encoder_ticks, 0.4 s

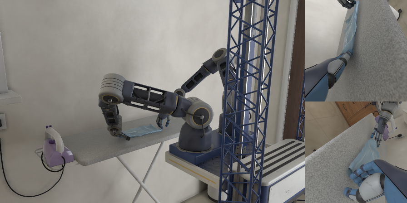R joints 45 59 54 117 -57 14 -44, 667 -85 904, 22 -14 -97, 17 98 -10, 21, tips 13 23 104, 18 56 106, 4 56 105, -10 56 103. L joints 66 68 50 116 9 -5 -111, 678 244 862, 28 9 -96, -62 78 -10, 25, tips 47 -87 62, 22 -120 81, 4 -129 85, -15 -121 82. Torso joints 600. Camera -619 1012 1498, 76 -60 -25, -62 -79 0
2561,2714,2662,3378,1401,2202,1545,21,13,23,104,18,56,106,4,56,105,-10,56,103,2798,2818,2620,3372,2150,1996,784,25,47,-87,62,22,-120,81,4,-129,85,-15,-121,82,600

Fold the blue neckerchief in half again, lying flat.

2622,2768,2764,3353,1424,2289,1446,20,13,23,104,18,55,105,4,55,105,-10,56,103,2796,2815,2618,3372,2151,1995,785,24,47,-87,62,22,-119,84,4,-129,85,-15,-122,82,600
